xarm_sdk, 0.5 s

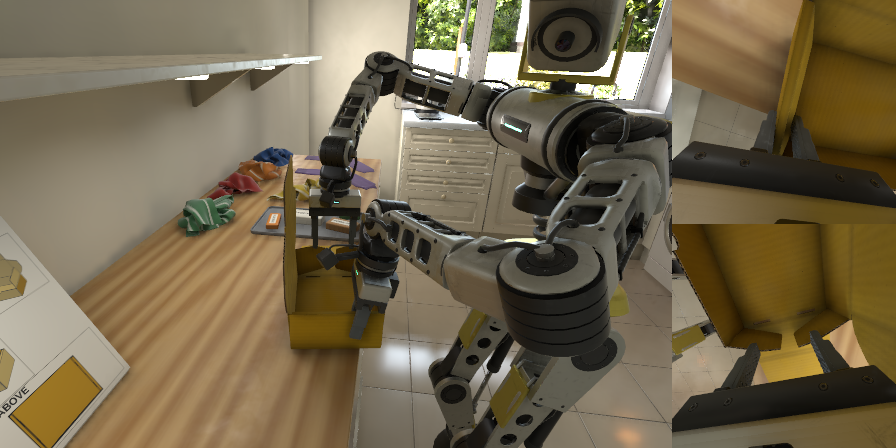R 435 -80 83, 1 1 -100, 100 3 1, 70. L 397 168 43, 20 -1 -98, 3 -100 2, 22. Base. Camera 448 740 487, -2 -92 -40, -100 1 2
right.set_servo_cartesian([435.5, -79.8, 83.1, 179.5, -0.4, 91.7])
right.set_gripper_position(543)
left.set_servo_cartesian([396.5, 167.7, 42.7, 178.9, -11.5, 1.7])
left.set_gripper_position(167)
base.move(0.0, 0.0, 0.0)

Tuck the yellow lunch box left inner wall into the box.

right.set_servo_cartesian([434.6, -80.0, 76.4, 179.8, -0.3, 91.9])
right.set_gripper_position(549)
left.set_servo_cartesian([398.5, 172.9, 36.6, 180.2, -11.7, 1.5])
left.set_gripper_position(88)
base.move(0.0, 0.1, 0.0)
